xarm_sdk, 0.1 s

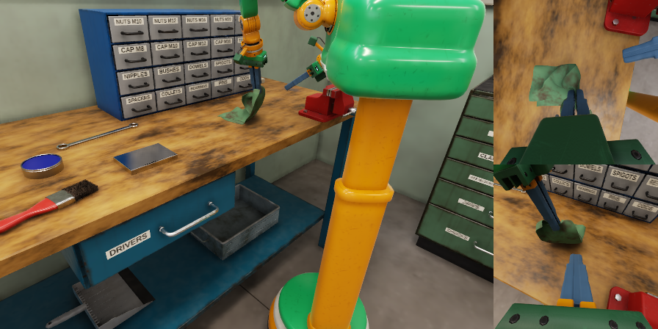R 262 189 1018, 33 69 -64, 90 -43 0, 0. L 255 301 1004, 27 -16 -95, -48 -87 1, 4. Camera -830 361 1293, 88 -3 -48, -1 -100 4
right.set_servo_cartesian([261.8, 188.6, 1017.6, 179.7, -50.3, 64.8])
right.set_gripper_position(0)
left.set_servo_cartesian([254.6, 301.0, 1004.4, 179.5, -18.0, -28.8])
left.set_gripper_position(38)

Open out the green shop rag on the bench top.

right.set_servo_cartesian([261.7, 188.7, 1017.6, 179.8, -50.3, 64.8])
right.set_gripper_position(4)
left.set_servo_cartesian([247.5, 287.4, 985.7, 179.3, -18.1, -28.9])
left.set_gripper_position(9)
